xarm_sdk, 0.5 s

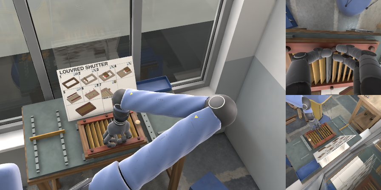R 377 -555 67, 5 13 -99, 34 93 14, 6, tips 0 -16 159, 15 16 161, -15 9 160. Base. Camera -363 -110 1386, 52 -43 -74, -61 -79 3
arm.set_servo_cartesian([377.4, -554.9, 66.5, 172.2, 0.3, 160.2])
arm.set_gripper_position(33)
arm.move_thumb(0.0, -15.5, 158.5)
arm.move_index(15.2, 16.2, 160.8)
arm.move_middle(-15.2, 9.4, 160.1)
base.move(0.0, 0.0, 0.0)

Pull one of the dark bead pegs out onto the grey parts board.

arm.set_servo_cartesian([377.4, -555.3, 66.2, 172.2, 0.3, 160.2])
arm.set_gripper_position(3)
arm.move_thumb(0.0, -9.7, 155.9)
arm.move_index(15.2, 11.1, 157.9)
arm.move_middle(-15.2, 2.9, 158.3)
base.move(0.0, -0.1, 0.0)
